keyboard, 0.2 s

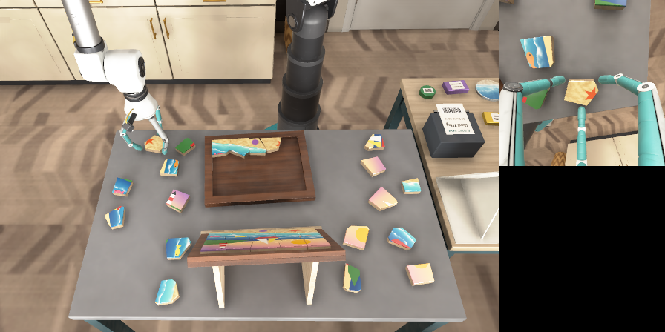R -294 896 690, 0 100 0, -75 0 66, 71, tips 0 -42 199, 36 21 199, -36 20 199. Base. Camera 1734, -1 83 56, 100 2 0

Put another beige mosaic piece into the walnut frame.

> x9 thumb 0 3 0 index -2 -1 0 middle 2 -1 0
